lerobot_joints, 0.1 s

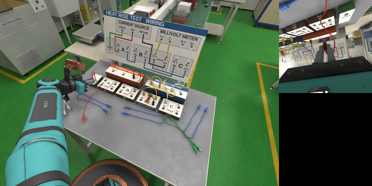R joints -43 -18 129 -69 58 98, 530 198 961, 83 -31 -47, 35 94 0, 12. Camera 67 -167 1484, 64 13 -76, 21 -98 2
{"j1.pos": -43.0, "j2.pos": -17.9, "j3.pos": 128.7, "j4.pos": -69.3, "j5.pos": 57.6, "j6.pos": 97.9, "grip.pos": 11}

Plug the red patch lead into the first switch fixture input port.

{"j1.pos": -39.7, "j2.pos": -9.6, "j3.pos": 129.1, "j4.pos": -78.1, "j5.pos": 54.7, "j6.pos": 109.1, "grip.pos": 0}
